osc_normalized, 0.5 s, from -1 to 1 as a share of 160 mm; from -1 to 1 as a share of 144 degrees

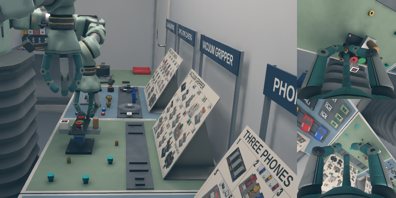R 355 -254 300, 0 1 -100, -23 97 1, 29, tips 0 -23 146, 20 11 146, -19 12 147. L 377 97 112, -1 1 -100, 77 -64 -1, 17, tips 0 16 147, 15 -8 147, -14 -8 146. Base. Camera 504 -1087 523, 8 96 -28, 100 -7 4

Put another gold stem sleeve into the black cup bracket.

[0.000, 0.000, 0.000, 0.000, 0.000, 0.000, 0.59, 0.000, 0.000, 0.000, 0.000, 0.000, 0.000, 0.000, 0.000, 0.000, 0.546, -0.231, -0.159, 0.001, 0.001, -0.206, 0.75, 0.000, 0.000, 0.000, 0.000, 0.000, 0.000, 0.000, 0.000, 0.000, 0.000, 0.000, 0.000]
